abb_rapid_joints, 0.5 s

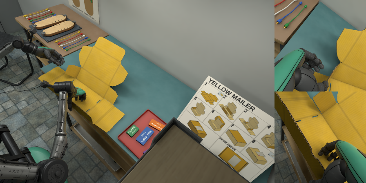R joints 41 29 -46 108 41 -84 17, 459 -52 25, -18 -9 -98, 80 57 -19, 70, tips 15 7 125, 21 86 126, 4 97 123, -12 85 122, -27 86 110. L joints 13 30 0 111 50 -68 74, 538 205 94, 23 -84 -48, -78 -46 42, 31, tips 15 -24 124, 21 -70 125, 4 -70 126, -12 -70 121, -27 -72 109. Torso joints 272. Base. Camera 254 -634 826, 50 40 -76, 71 -70 10
T_ROB_R: MoveAbsJ [41.0,29.0,-46.2,107.6,41.1,-84.0,17.1], vmax, fine, tool0;
T_ROB_R: g_MoveTo 70.1;
T_ROB_R: Set_thumb [15.4,6.5,124.6];
T_ROB_R: Set_index [20.9,86.1,125.6];
T_ROB_R: Set_middle [3.9,97.2,123.0];
T_ROB_R: Set_ring [-12.3,85.3,121.7];
T_ROB_R: Set_little [-27.3,86.3,109.5];
T_ROB_L: MoveAbsJ [12.6,29.9,0.5,110.7,49.9,-67.6,73.5], vmax, fine, tool0;
T_ROB_L: g_MoveTo 30.6;
T_ROB_L: Set_thumb [14.9,-24.1,124.4];
T_ROB_L: Set_index [21.1,-69.8,125.5];
T_ROB_L: Set_middle [4.4,-69.6,125.8];
T_ROB_L: Set_ring [-12.3,-70.4,121.2];
T_ROB_L: Set_little [-27.2,-72.5,109.3];
Set_torso [271.7];
Set_base [0.0,0.0,0.0];

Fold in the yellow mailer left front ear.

T_ROB_R: MoveAbsJ [41.1,28.5,-46.7,105.5,42.3,-85.2,16.5], vmax, fine, tool0;
T_ROB_R: g_MoveTo 67.8;
T_ROB_R: Set_thumb [15.2,6.7,124.7];
T_ROB_R: Set_index [21.0,87.0,125.6];
T_ROB_R: Set_middle [4.5,93.3,125.8];
T_ROB_R: Set_ring [-12.4,85.8,121.7];
T_ROB_L: MoveAbsJ [1.3,35.5,4.2,117.4,54.9,-58.8,53.1], vmax, fine, tool0;
T_ROB_L: g_MoveTo 30.4;
T_ROB_L: Set_thumb [15.0,-23.9,124.4];
T_ROB_L: Set_index [21.2,-69.4,125.5];
T_ROB_L: Set_middle [4.4,-69.5,125.8];
T_ROB_L: Set_ring [-12.7,-70.0,121.7];
T_ROB_L: Set_little [-27.2,-72.0,109.3];
